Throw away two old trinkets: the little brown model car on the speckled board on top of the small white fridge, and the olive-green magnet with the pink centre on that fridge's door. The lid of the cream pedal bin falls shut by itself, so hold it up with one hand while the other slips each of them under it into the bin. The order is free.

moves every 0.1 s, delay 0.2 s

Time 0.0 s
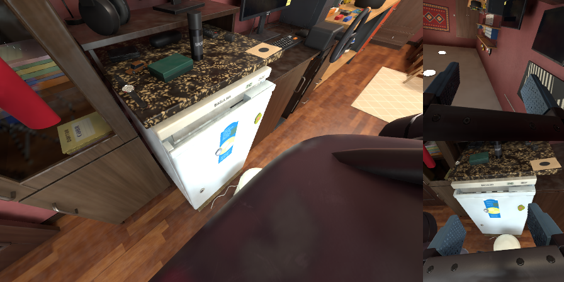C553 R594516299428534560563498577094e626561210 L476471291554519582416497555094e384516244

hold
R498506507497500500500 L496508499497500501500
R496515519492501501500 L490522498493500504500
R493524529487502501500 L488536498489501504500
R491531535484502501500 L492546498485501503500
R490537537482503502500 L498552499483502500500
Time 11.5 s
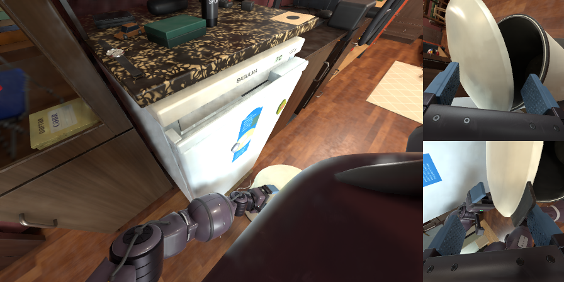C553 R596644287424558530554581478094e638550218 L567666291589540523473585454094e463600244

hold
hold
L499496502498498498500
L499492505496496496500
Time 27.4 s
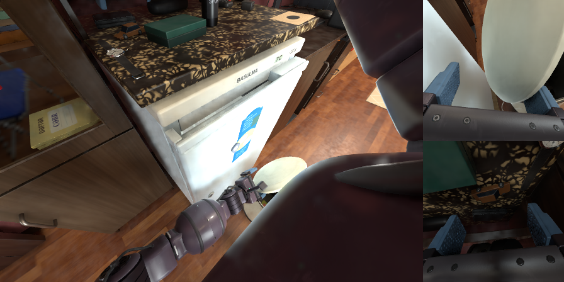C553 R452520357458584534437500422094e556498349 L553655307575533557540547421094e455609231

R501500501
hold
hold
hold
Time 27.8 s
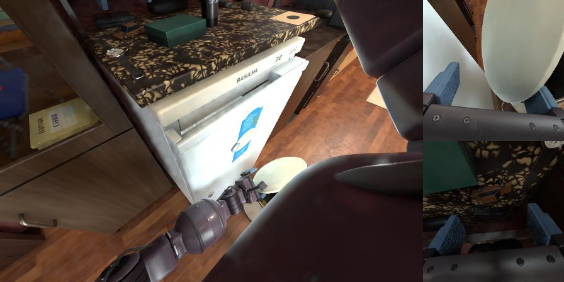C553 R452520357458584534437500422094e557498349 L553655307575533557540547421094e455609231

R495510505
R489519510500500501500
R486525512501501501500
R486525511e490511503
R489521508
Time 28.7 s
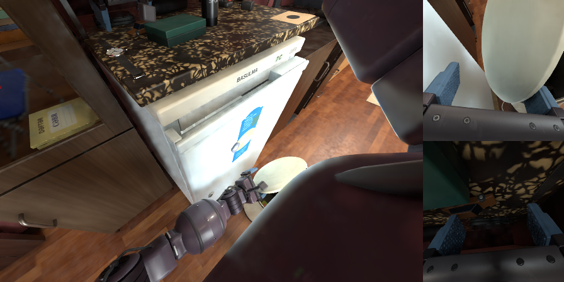C553 R446530363457583537436501423094e551502350 L553655307575533557540547421094e455609231

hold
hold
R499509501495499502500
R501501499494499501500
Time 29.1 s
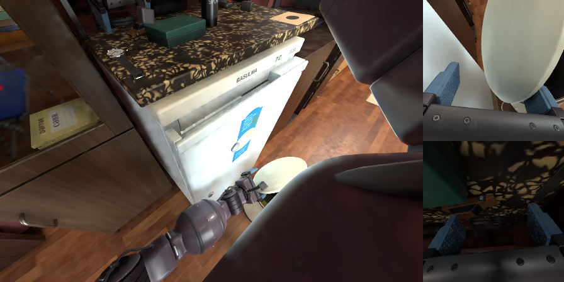C553 R445531364459582539436504423094e550501350 L553655307575533557540547421094e455609231

R505493498494499500500
R509488499495498500500
R513490503495498499500
R515500508495499497500
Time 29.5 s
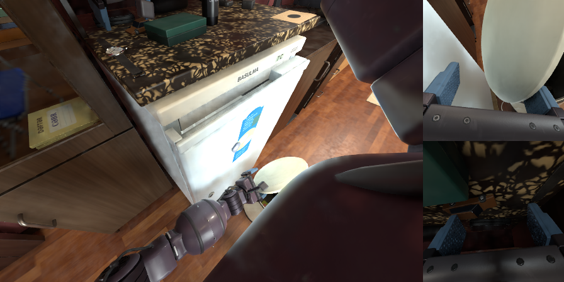C553 R446529362460585535436502423094e551500349 L554655307575533557540546421094e455609230

R510510510496499496500
R504515509498499497500e501509502 L500500500
R498516506e497509502
R497515504499500499500
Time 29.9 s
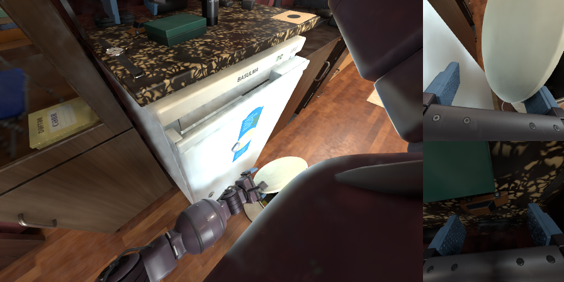C553 R452529365463588529438500421094e555500350 L553655307575533557540547421094e455609231

R497511502
R498506502
R499502501
hold
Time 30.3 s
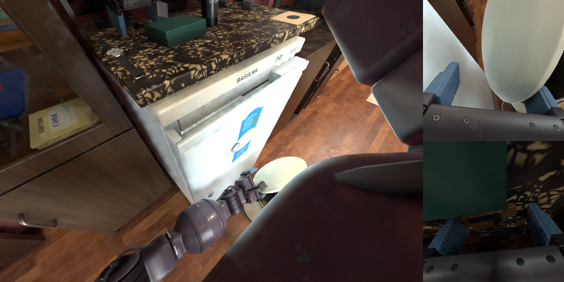C553 R450535367464589528439500421094e553503350 L553655307575533557540547421094e455609231

hold
R500501500
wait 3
R499501499
hold
hold
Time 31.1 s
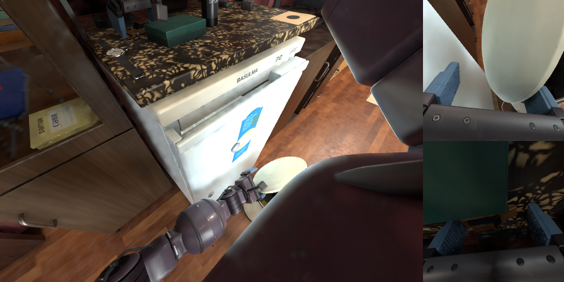C553 R450536368464589528439500421094e553503350 L553655307575533557540547421094e455609231

hold
R501501502500500500468
R503503503
R503503503
hold
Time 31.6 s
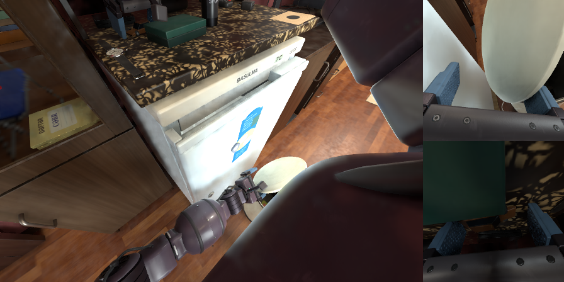C553 R450536368464589528439500421093e554504350 L553655307575533557540547421094e455609231

hold
hold
hold
hold
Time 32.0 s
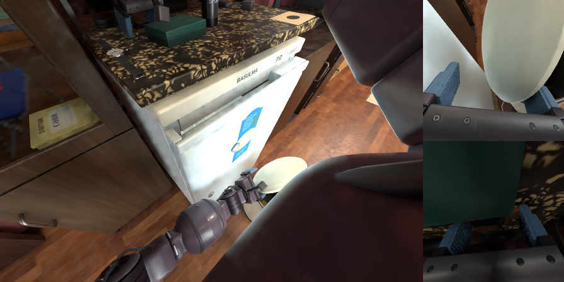C553 R451536369464589528439500421071e554504350 L553655307575533557540547421094e455609231

R503493497
R507483494
R512472491
R514469488
R514470488
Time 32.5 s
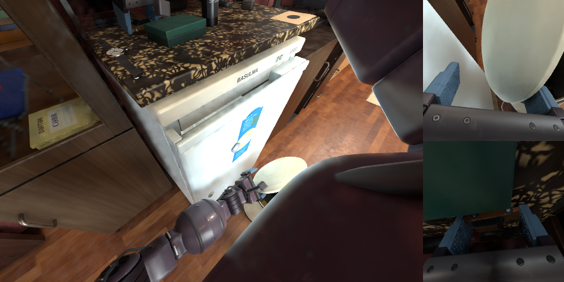C553 R453531367464589528439500421071e556501350 L553655307575533557540547421094e455609231

R512474490
R507485493
R503496498e501501500
Re500504501
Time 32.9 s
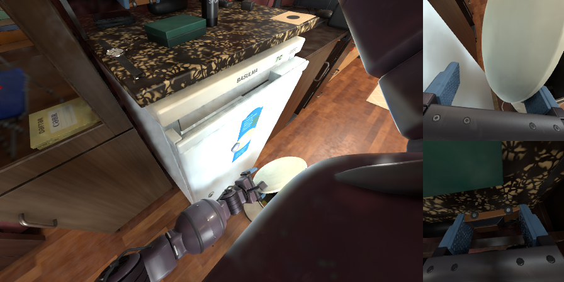C553 R458520362464589528439500421071e560498349 L553655307575533557540547421094e455609231

hold
hold
hold
hold
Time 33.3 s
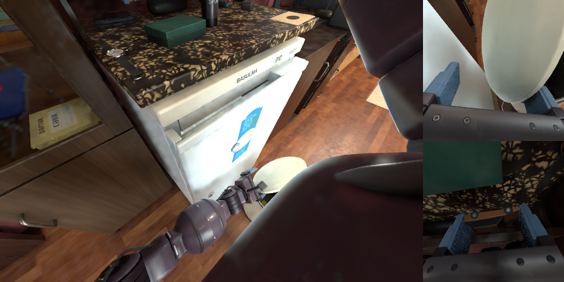C553 R459519362464589528439500421071e560499349 L553656307575533557540547421094e455609231

R513496496
R528491492
R542487489499500500500
R548488486 L500500500
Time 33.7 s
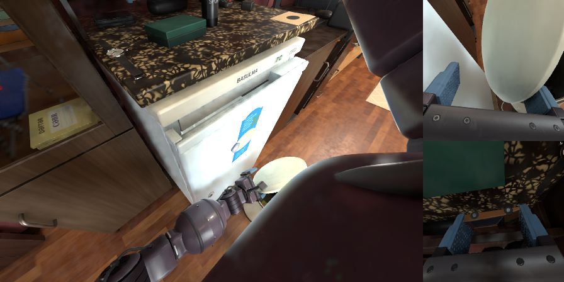C553 R465518360464589528438500421071e566498349 L553656307575533557540547421094e455609231

R551489485498500500500
R553490485496499500500
R554493484495499501500
R554497484494499501500
